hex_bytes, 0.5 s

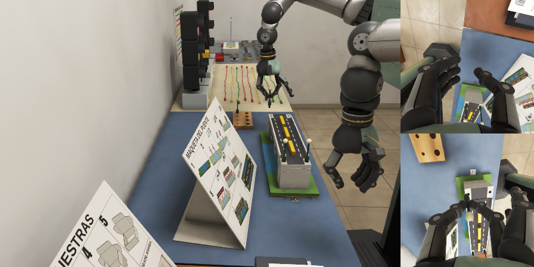R 266 440 1285, 9 100 0, 99 -9 -9, 1, tips 0 -9 145, 23 84 142, 0 9 146, -23 84 142. L 328 433 641, 6 100 0, -100 6 -2, 25, tips 0 22 145, 23 -21 147, 0 -21 147, -23 -21 147. Base. Camera 636, -1 43 90, 100 3 0

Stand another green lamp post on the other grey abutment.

7698498F4800800800FFC800800800800800800800800800800800800805800802800800800CB7800800800800800800800800800800800800800800800
